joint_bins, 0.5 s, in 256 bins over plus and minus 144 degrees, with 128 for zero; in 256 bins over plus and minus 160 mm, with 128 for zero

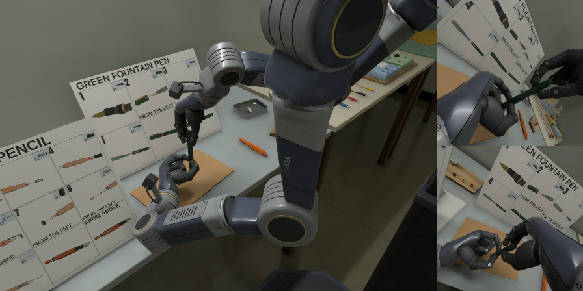R joints -29 37 -42 78 -4 -91 71, 409 166 170, -9 10 -99, 100 -2 -9, 11, tips 16 34 125, 25 58 126, 6 61 125, -10 43 56, -22 42 51. L joints 75 3 -42 55 94 -85 -27, 408 158 99, 3 -100 6, -99 -3 11, 0, tips 18 -35 106, 19 -55 108, 6 -45 63, -10 -43 57, -20 -38 54. Torso joints 673. Base. Camera -101 520 611, 60 -53 -60, -66 -75 0

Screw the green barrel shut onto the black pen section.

146 126 123 130 161 149 67 33 127 128 128 127 129 128 128 128 128 128 124 134 128 126 133 128 128 128 128 128 128 128 0 128 128 128 128 128 128 128 128 128 128 128 128 128 128 128 129 128 128 128
